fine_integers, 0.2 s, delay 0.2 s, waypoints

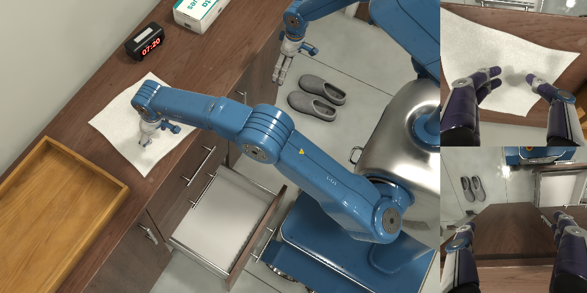R 504 -209 803, 0 -1 -100, 1 100 -1, 126, tips 0 -75 146, 12 74 147, -12 74 147. L 708 248 853, 17 -5 -99, -4 100 -5, 40, tips 0 29 146, 12 -28 147, -12 -28 147. Camera 213 629 1955, 25 -36 -90, -85 -53 -2
50354,-20938,80334,137,31410,-85,12610,0,-7492,14557,1152,7367,14672,-1151,7367,14672,70814,24770,85349,-624,29745,-739,4024,0,2911,14570,1151,-2823,14680,-1152,-2822,14667

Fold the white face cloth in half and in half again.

50394,-20908,80316,130,31406,-86,12610,0,-7487,14559,1152,7360,14675,-1152,7360,14675,72679,32394,85163,238,29667,-1000,4058,0,2934,14538,1152,-2782,14683,-1151,-2801,14665
